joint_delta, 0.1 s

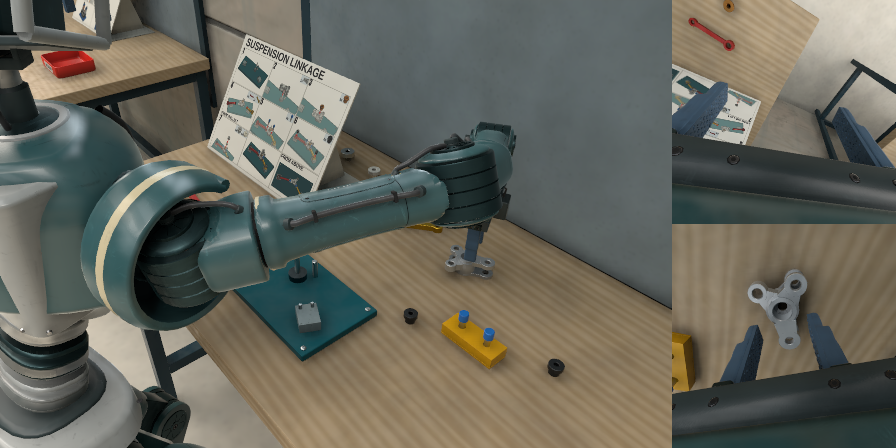R joints 103 43 -123 67 -71 72 -85, 563 -361 62, 0 0 -100, 97 23 0, 47. L joints -13 127 29 80 125 -106 9, 394 442 387, 0 0 -100, 0 100 0, 110. Torso joints 390. Base. Camera -222 -638 687, 65 49 -59, 60 -80 -1

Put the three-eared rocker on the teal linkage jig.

R467495501490493471498500 B500500500
